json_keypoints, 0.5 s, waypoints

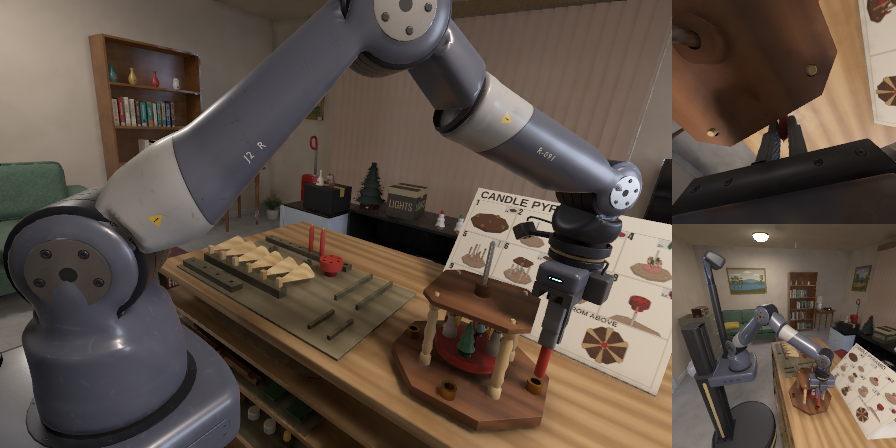R 490 -387 1006, 0 0 -100, 97 -24 0, 13. Base. Camera -52 -377 1287, 77 57 -30, 61 -79 7
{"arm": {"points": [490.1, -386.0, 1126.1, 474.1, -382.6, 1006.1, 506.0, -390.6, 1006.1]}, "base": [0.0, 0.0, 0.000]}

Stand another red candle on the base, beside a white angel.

{"arm": {"points": [489.8, -385.4, 1119.2, 475.4, -382.3, 999.2, 504.1, -389.5, 999.2]}, "base": [0.1, 0.2, 0.000]}
